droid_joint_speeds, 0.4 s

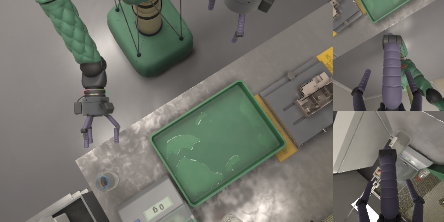R joints 32 15 46 80 -1 -49 95, 648 -535 120, 85 -48 -21, 2 43 -90, 99. L joints -32 57 -8 39 -17 102 30, 603 -67 365, 0 0 -100, 0 -100 0, 102. Torso joints 253. Camera 814 -393 1007, -16 10 -98, 54 84 0

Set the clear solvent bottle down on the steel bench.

[0.00, -0.02, 0.00, 0.02, 0.00, 0.00, 0.00, 0.03, 0.00, 0.00, 0.00, 0.01, 0.00, 0.00, 0.00, 0.00, 0.000]
